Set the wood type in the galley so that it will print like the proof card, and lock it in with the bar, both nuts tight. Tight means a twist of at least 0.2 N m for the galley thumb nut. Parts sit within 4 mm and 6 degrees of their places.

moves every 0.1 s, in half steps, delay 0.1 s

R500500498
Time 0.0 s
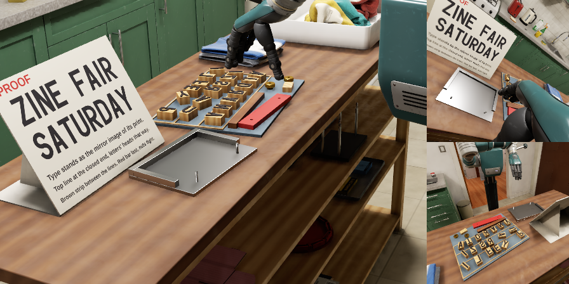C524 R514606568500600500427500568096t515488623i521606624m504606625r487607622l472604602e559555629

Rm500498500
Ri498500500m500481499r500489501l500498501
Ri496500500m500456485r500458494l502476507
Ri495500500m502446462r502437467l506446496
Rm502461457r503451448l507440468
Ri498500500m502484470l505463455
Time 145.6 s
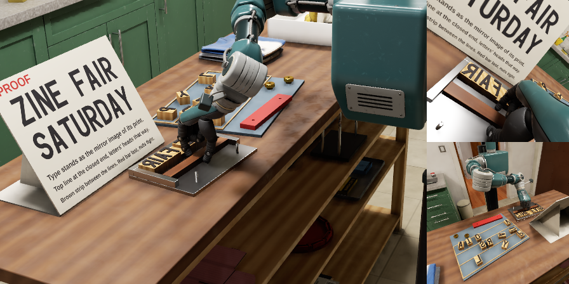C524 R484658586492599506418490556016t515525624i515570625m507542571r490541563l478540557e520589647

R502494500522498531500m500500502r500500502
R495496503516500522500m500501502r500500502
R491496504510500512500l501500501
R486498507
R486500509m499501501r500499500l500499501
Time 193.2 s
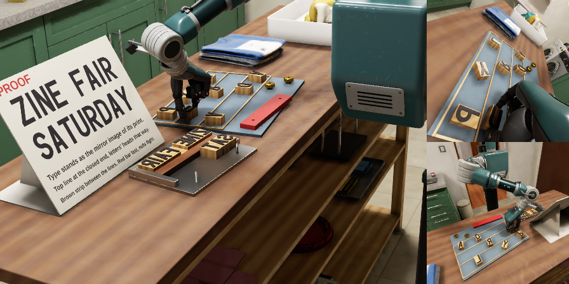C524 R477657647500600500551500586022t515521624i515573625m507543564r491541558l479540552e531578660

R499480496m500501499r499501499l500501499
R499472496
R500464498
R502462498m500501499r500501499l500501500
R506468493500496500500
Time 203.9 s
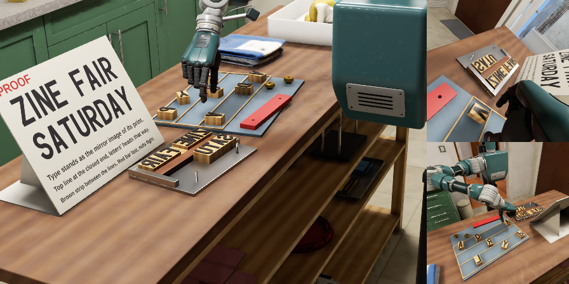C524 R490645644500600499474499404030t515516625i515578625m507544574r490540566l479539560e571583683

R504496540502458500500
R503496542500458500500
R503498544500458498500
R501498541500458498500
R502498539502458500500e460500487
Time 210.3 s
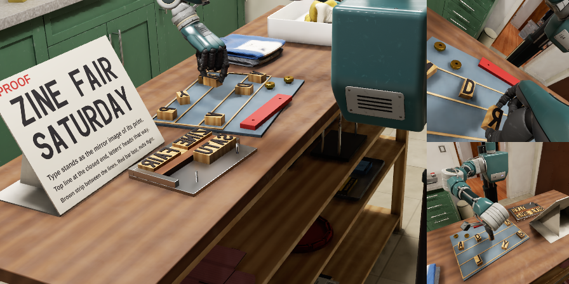C524 R491647677500600500575500434023t515521624i515573625m507545563r490543556l478542551e548585674

R498494451500540500500
R498494451500542500500
R498494451500542500500e528496514
R496496454500544500500
R494498454500544502500
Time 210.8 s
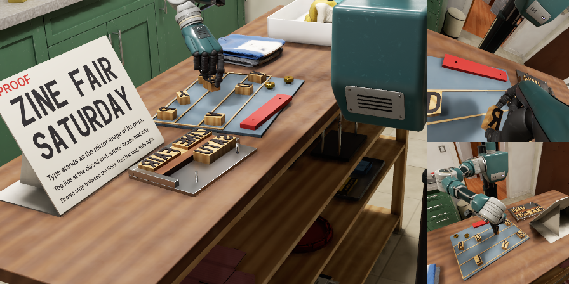C524 R490646665501600501547500412023t515521624i515573625m507545563r490543556l478542551e555584678

R496502452498542502500
R498500451498542502500
R498500451500542500500e534496512
R498498451500542500500
R497498450500542500500
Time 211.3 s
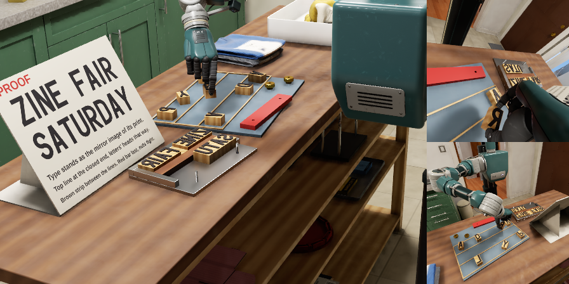C524 R489646654501600500511500401023t515521624i515573625m507545563r490543556l478542551e563584681

R497496448500544502500
R497496450500544502500e527490508
R496496454500542500500
R494496454500542500500
R494498452500542500500
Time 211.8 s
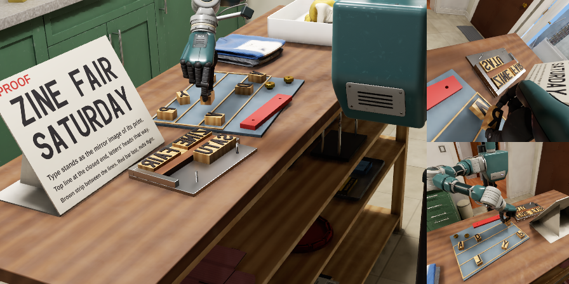C524 R488646642501600500474501403023t515521624i515573625m507545563r490543556l478542551e569582683

R498496451500542502500
R500496451500542502500e516478501
R500498451500544502500
R498500451500544500500
R497500448500542500500
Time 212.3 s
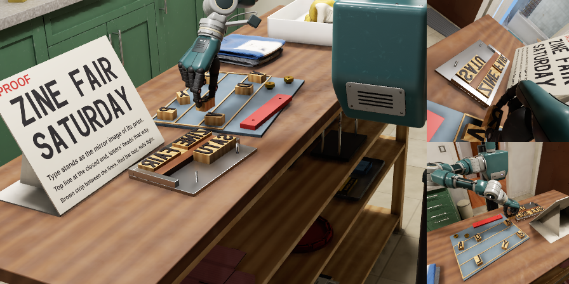C524 R488645630500600500441500420023t515521624i515573625m507545563r490543556l478542551e572576683

R495500448500542500500
R497500450500544500500e475450482
R498500451500544500500e475462484
R500498453500544500500e476488489
R500498453500544500500
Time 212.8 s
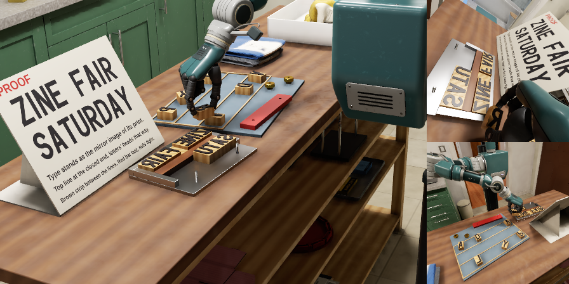C524 R487645618500600500416500446023t515521624i515573625m507545563r490543556l478542551e566568679

R496498452500544500500
R495498450500542500500
R493500447500544502500
R495502448500544502500
R495502448500544500500
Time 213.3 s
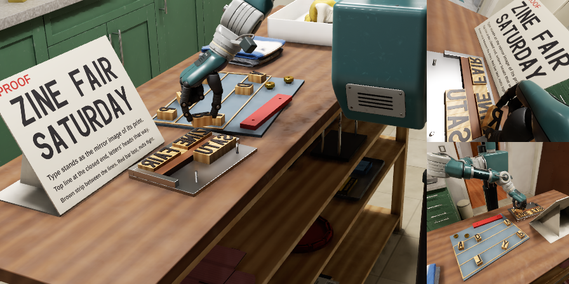C524 R486645607500600500402500481023t515521624i515573625m507545563r490543556l478542551e554570675

R495502450500542500500
R497504450500544500500e426504453
R497504450500544500500
R497502450500542500500
R497500450500542500500
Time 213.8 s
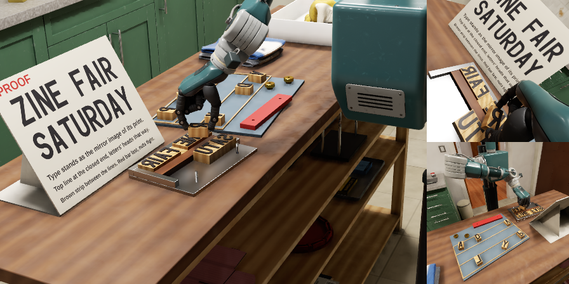C524 R485646594500600499402500518023t515521624i515573625m507545563r490543556l478542551e535572663

R498500453502540500500
R500502455502538500500e440504436
R500504463500534500500
R500506471500528500500
R500506480500520498500
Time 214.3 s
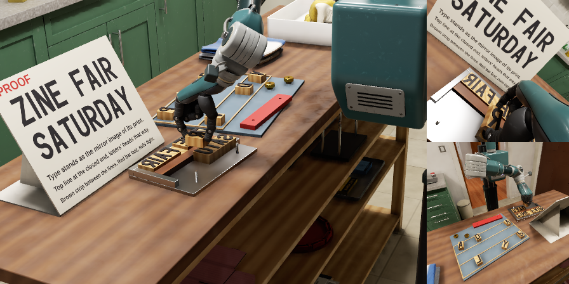C524 R484647584499600499413500549023t515521624i515573625m507545563r490543556l478542551e522574649

R499506484500512498500
R501510488500506500500
R503516495
R503518497
R500516498
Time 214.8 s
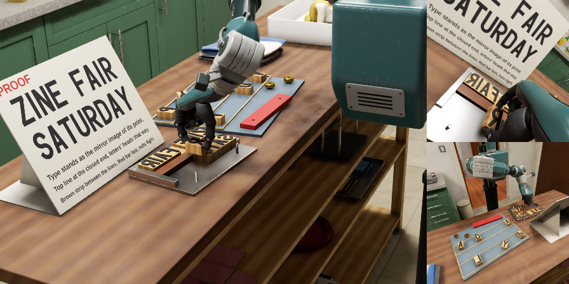C524 R484650582500600500417500556023t515521624i515573625m507545563r490543556l478542551e519577645

hold
hold
hold
R501502496
R503506497
R503512497502500500500
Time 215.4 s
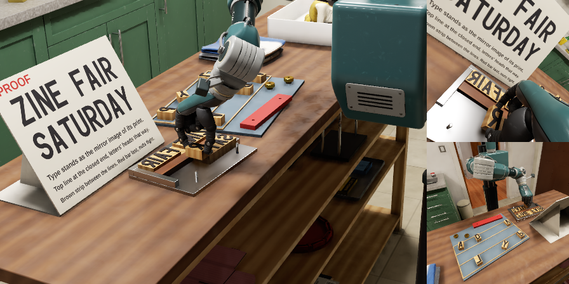C524 R484652581500600500417500556023t515521624i515573625m507545563r490543556l478542551e519578645

R500514498
R498514498
R498512498e498502498
R500508498
R502506498
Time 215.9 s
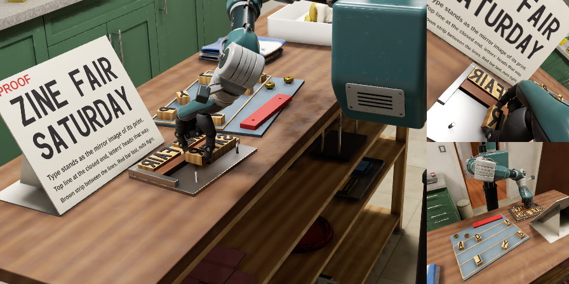C524 R484655581500600500417500556023t515521624i515573625m507545563r490543556l478542551e518579644

hold
R502502500
hold
R502500500
hold
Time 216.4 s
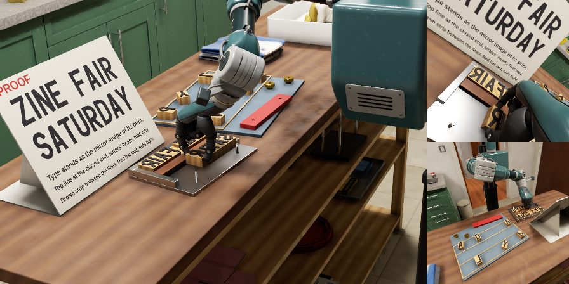C524 R484656582500600500417500556023t515521624i515573625m507545563r490543556l478542551e518579644

Rt501509498i501491498
Rt500503500i500497500
Rt500499500i500501500
Rt500499500i500501500
Rt500498500i500502500
Rt500498500i500502500
Rt500497500i500503500
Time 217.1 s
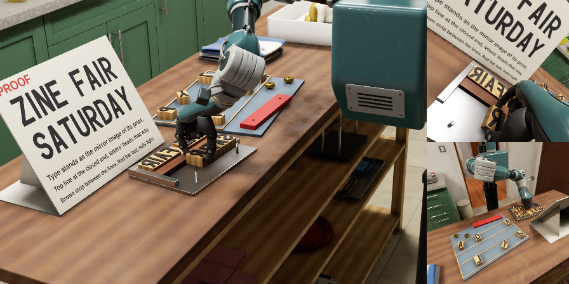C524 R484656582500600500417500556026t515519625i515576625m507545563r490543556l478542551e518579644

Rt500497500i500502500m500499502r500499502l500499501
Rm500499506r500498504l500498504
Rr501496505l501497504
Rm500500506r500499506l501499505
R496500501m500500505r500500504
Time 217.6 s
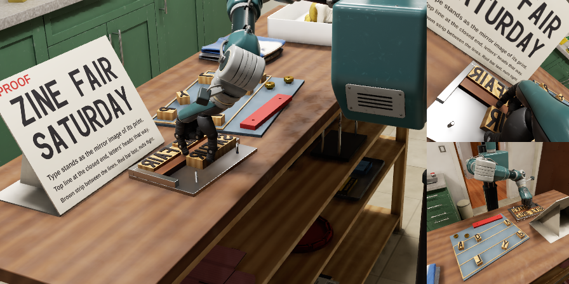C524 R484656582500600500417500556030t515516625i515578625m507544569r490540561l479539555e518579644

R493500503m500500504r500501503l500500503
Rr500500502
Rm500500501r500500502l500500502
R500500498
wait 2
R500494498
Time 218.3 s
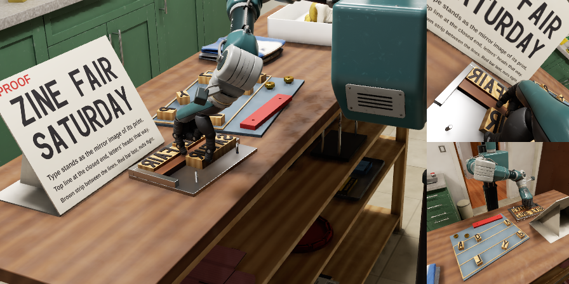C524 R483656583500600500417500556030t515515625i515578625m507544574r490541565l478539559e519579645

R500488498
R502478498
R503474497
R503470497
R500470498r500499501
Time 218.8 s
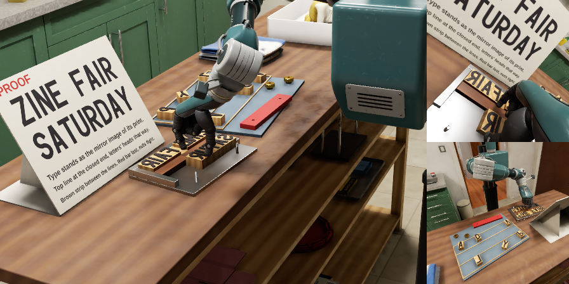C524 R483651583500600500417500556030t515515625i515578625m507544574r490541565l478539559e519577646

R503476507
R506486518500498500500e518484522
R511490535
R518490549500496500500
R520490566500496500500
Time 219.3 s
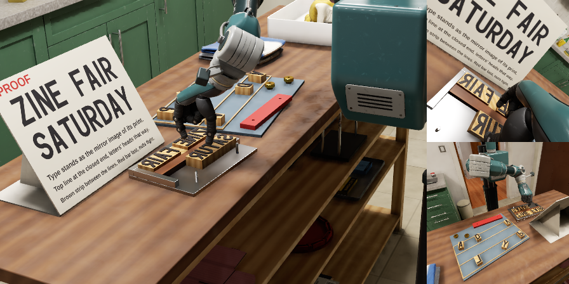C524 R485647588500600500416500555030t515515625i515578625m507544574r490540566l478539559e525573652

R524490579500494500500e570488573
R526496588500494500500
R529502592500492500500
R530504597500494498500e607500574
R532500599500494500500
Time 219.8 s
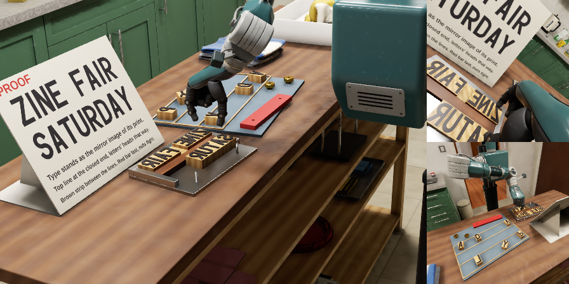C524 R491646609500600500413500550030t515515625i515578625m507544574r490540566l478539559e546572671

R530496599500494500500
R528498596500492500500e622506549
R527498594502494500500
R527496592502494500500
R529496594500494500500
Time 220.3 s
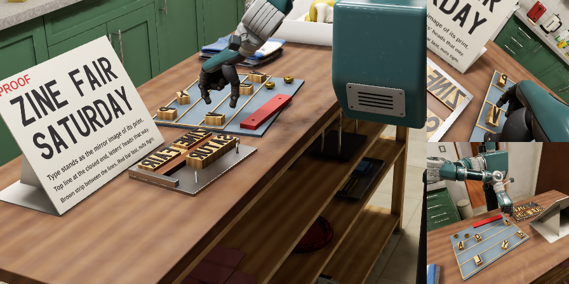C524 R498646634500600500411500545030t515515625i515578625m507544574r490540566l478539559e576574683

R530498597500494500500
R530500597500494500500e610520503
R529500594502494500500
R525500593500494500500
R525502591500494500500
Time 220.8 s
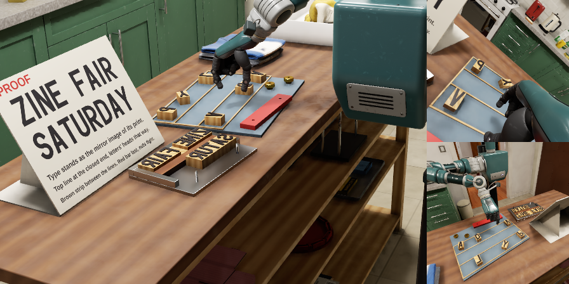C524 R505646659500600500408500540030t515515625i515578625m507544574r490540566l478539559e602580684

R524504589502494500500
R525506583502494500500
R521508572500494500500
R518508559500496500500
R511510541502496500500
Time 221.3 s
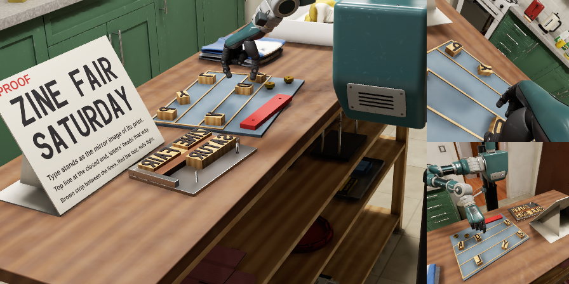C524 R510647680500600499406500535030t515515625i515578625m507544574r490540566l478539559e615584682

R509512526
R504518509
R502520500
R500518498500500500500
R500514498
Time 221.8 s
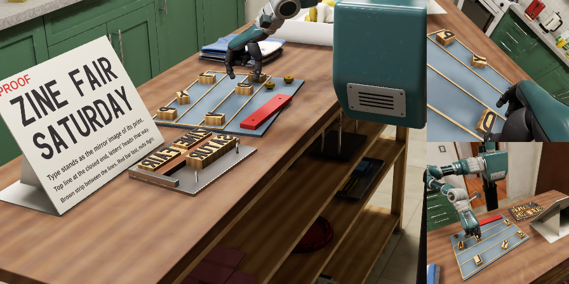C524 R512651685500600500406500534030t515515625i515578625m507544574r490540566l478539559e615586682

hold
R501502496
hold
hold
R500502498
R500506498500502500500
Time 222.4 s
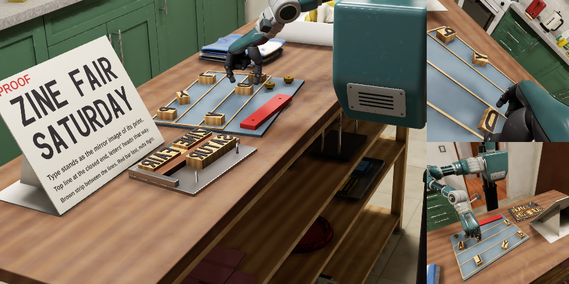C524 R512653685500600500406500534030t515515625i515578625m507544574r490540566l478539559e615586682

R500510498
R501512496
R500512498
R502510498
R502506498
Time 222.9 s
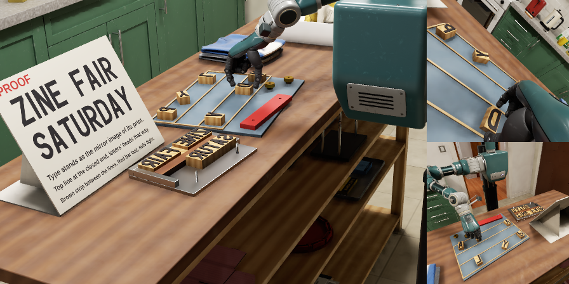C524 R512656686500600500406500534030t515515625i515578625m507544574r490540566l478539559e614586682

R501504496
hold
hold
hold
Rt500506500i500495500
hold
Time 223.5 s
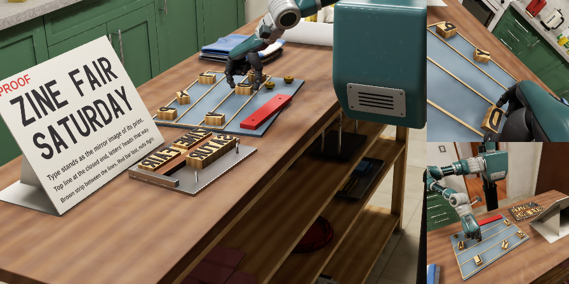C524 R512657685500600500406500534029t515517625i515577625m507544574r490540566l478539559e614586682

Ri500495500
Rt500501500i500499500
Rt500505499i501494499r500500499
Rt501509498i502490498m500500497r500500497l500500498
Rt501512498i502488498l501500497
Ri501489498m500500497r500500497
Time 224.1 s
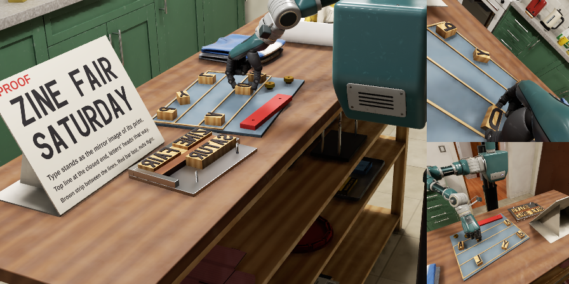C524 R512657685500600500406500534023t515520624i516573625m507544571r490540564l479539558e614586682

Rt501512498i501488498m500500497r500500497l501501498
Rm500500497r500500497l500500498
Rm500500497r500500497l500500498
hold
Rm500500497r500501497l500501498
hold
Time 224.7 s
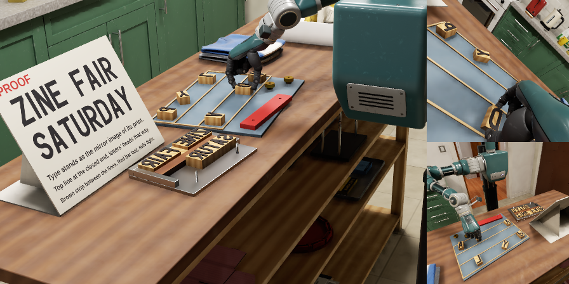C524 R512657685500600500406500534023t515521624i515573625m507544566r490540559l479540554e614586682

R503494497m500500497r500501498l500501498
R502486498
R500478498
R498470498m500501499r500501499l500501499
R499464496
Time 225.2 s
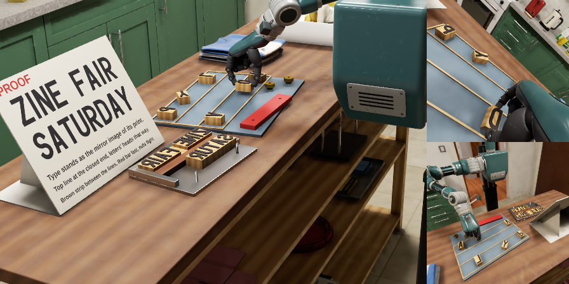C524 R512653686500600500406500534023t515521624i515573625m507544563r490541557l478541552e615586682

R499462496
R497470487500502500500i501489498r499501499
R495478476
R490484459500502500500
R486484444500504500500
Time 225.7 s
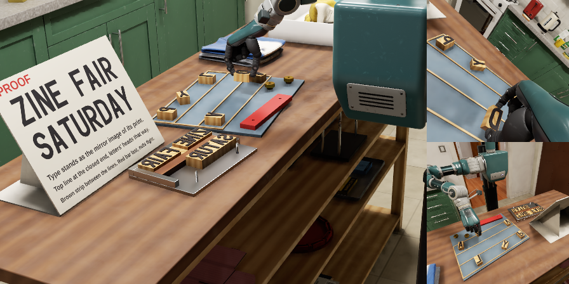C524 R511646682500600499407500536023t515521624i515573625m507545563r490542556l478542551e615585682

R481488426
R478492413500506498500e455480511
R474496402500506498500
R471496399500506500500
R472498396500506500500
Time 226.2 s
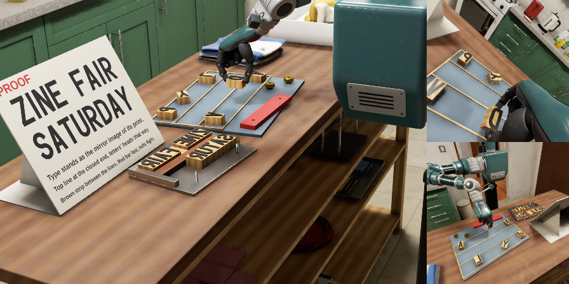C524 R505645661500600500408500540023t515521624i515573625m507545563r490542556l478542551e602581684

R472496394500506500500e405476504
R470498391500506500500
R468500393500506500500
R468500395500506500500e378482478
R466498394500506500500
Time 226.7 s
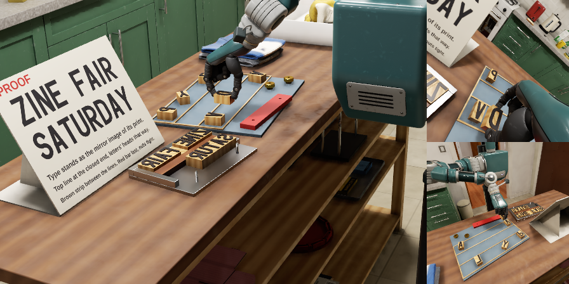C524 R497645634500600500411500545023t515521624i515573625m507545563r490542556l478542551e573575683

R468496395500506500500
R470496393500506500500e380490451
R472496392500506500500
R473498388500506500500e383494427
R473502390500506500500
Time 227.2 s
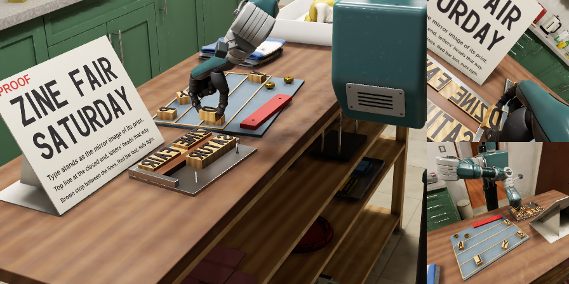C524 R489644608500600500413500550023t515521624i515573625m507545563r490542556l478542551e542573669

R472504394500506500500
R473504398500506500500e412508415
R472504402500506500500
R476506413500506502500
R480510430
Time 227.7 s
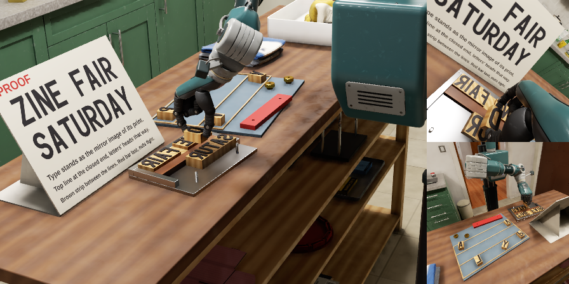C524 R482645583500600500416500554023t515521624i515573625m507545563r490542556l478542551e521575647

R486510450500502500500e471508453
R491512465500502500500
R498516481
R499518494
R502520500
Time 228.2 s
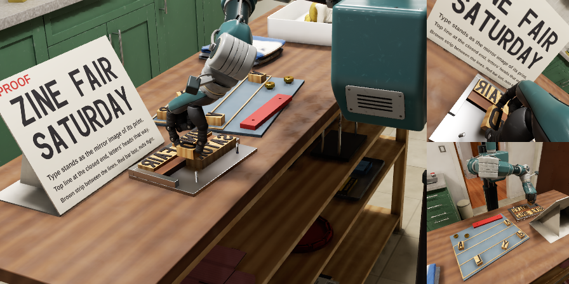C524 R480649575500600500417500556023t515521624i515573625m507545563r490542556l478542551e516578640

R500514500
hold
R500502498
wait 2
Rt502512498r500501500
R502500498
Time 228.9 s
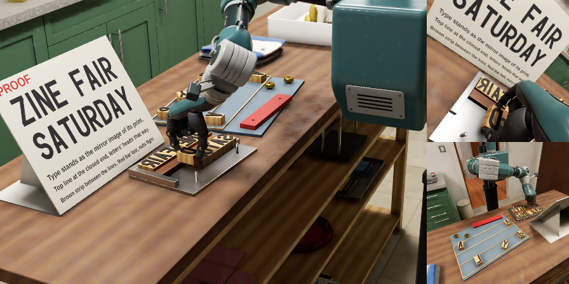C524 R480651576500600500417500556023t515521624i515573625m507545563r490542556l478542551e516579640

R502504500
R504508501
R502512500
R502514498
R500516498
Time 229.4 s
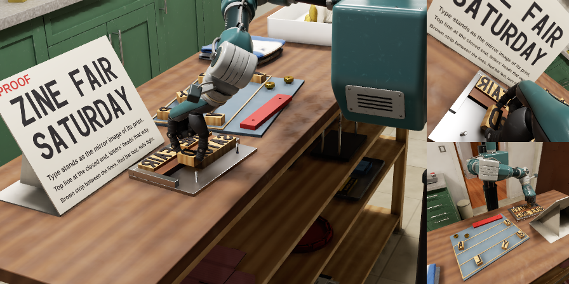C524 R480653576500600500417500556023t516521625i515573625m507545563r490543556l478542551e516580640

R500514498
R502510500
R502506500
R503502503
hold
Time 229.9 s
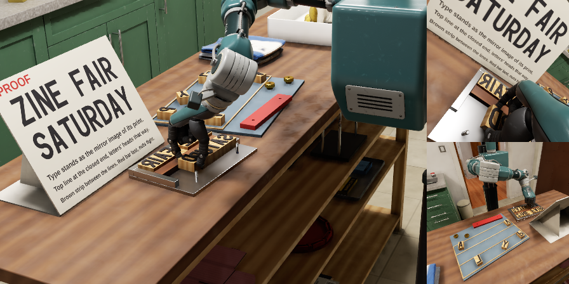C524 R480656577500600500417500556023t516521625i515573625m507545563r490543556l478542551e516582640

R503500503
hold
hold
Rt500506499i500494499
Rt499500500i499500500
Rt500499500i500501500
